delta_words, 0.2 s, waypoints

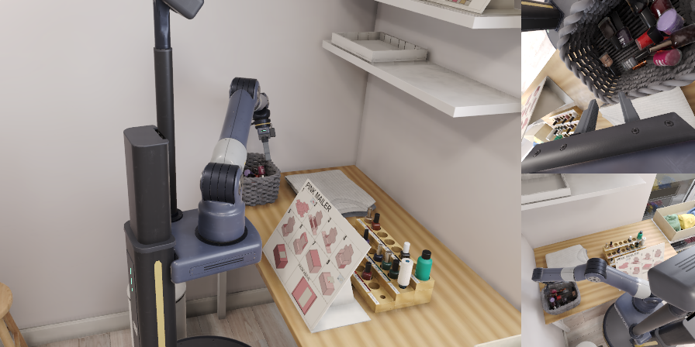R 67 854 1914, 20 90 -38, 2 38 92, 39. Base. Camera 1034, 2 44 90, 100 -4 0

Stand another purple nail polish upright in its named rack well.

R left 66 down 30 away 29 tipnear 1 ccw 7 tipleft 3 B500500500
